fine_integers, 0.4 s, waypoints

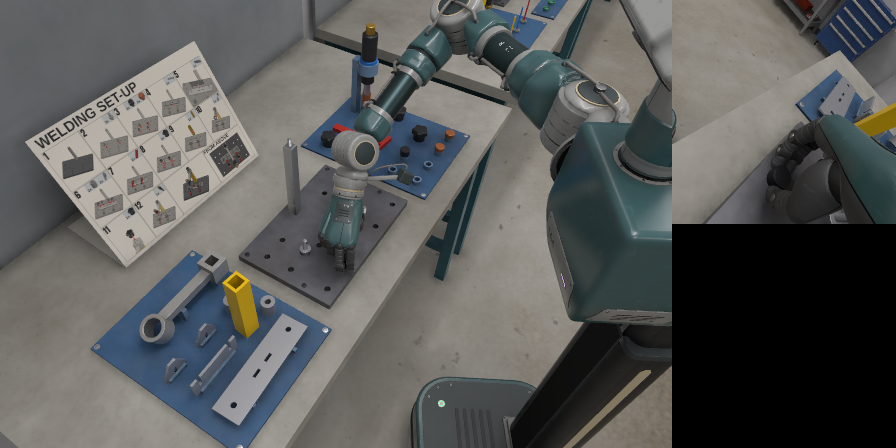R 405 -161 25, 0 0 -100, 19 98 0, 19, tips 16 29 124, 25 62 125, 6 63 125, -11 43 56, -22 42 51. Base. Camera 399 471 860, 3 -65 -76, -100 -6 1
40484,-16100,2470,-3005,-31247,-60,1861,1567,2876,12423,2454,6180,12538,601,6295,12547,-1055,4266,5584,-2205,4173,5055,0,0,0

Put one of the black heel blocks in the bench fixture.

40480,-16109,2411,-3004,-31246,-63,4032,1479,1509,12417,2460,7681,12540,604,7591,12540,-955,3966,5884,-2205,4073,5155,6,-2,0
